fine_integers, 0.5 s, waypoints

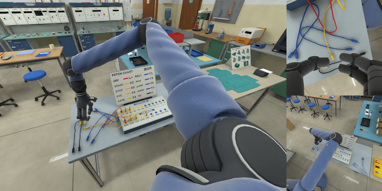R 778 -177 140, -4 8 -100, -69 72 9, 22, tips 0 -23 159, 15 22 160, -15 21 160. Base. Head -44 38. Camera 119 -66 758, 56 -55 -62, -70 -71 0
77822,-17693,13970,11681,-29082,-1455,2171,0,-2277,15861,1517,2152,15987,-1517,2135,15999,0,0,0,-7760,6648

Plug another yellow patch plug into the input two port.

80737,-14269,7148,17354,-27111,-2842,2149,0,-2300,15857,1517,2135,15978,-1517,2121,16007,-2,-5,-4,-7757,6647
